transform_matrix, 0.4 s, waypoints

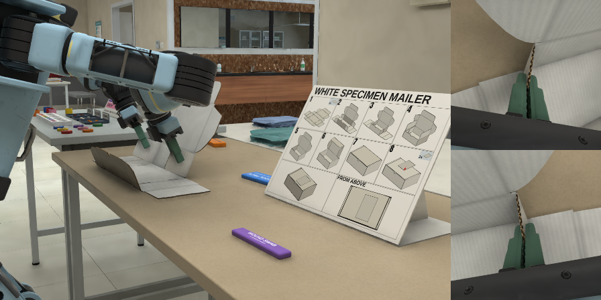R 466 -122 64, 42 -2 -91, -5 -100 0, 2. L 489 135 64, 29 -40 -87, -51 -84 21, 2. Base. Camera -199 -1355 331, 54 82 -17, 83 -55 0
right matrix: 0.908 -0.052 0.415 0.466 -0.049 -0.999 -0.019 -0.122 0.416 -0.003 -0.910 0.064; gripper: 0.002
left matrix: 0.813 -0.507 0.286 0.489 -0.381 -0.835 -0.397 0.135 0.440 0.214 -0.872 0.064; gripper: 0.002
base: 0.000 0.000 0.000

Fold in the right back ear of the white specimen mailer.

right matrix: 0.887 -0.269 0.376 0.468 -0.205 -0.958 -0.201 -0.110 0.414 0.101 -0.905 0.062; gripper: 0.000
left matrix: 0.813 -0.508 0.286 0.490 -0.387 -0.837 -0.387 0.136 0.436 0.204 -0.877 0.060; gripper: 0.000
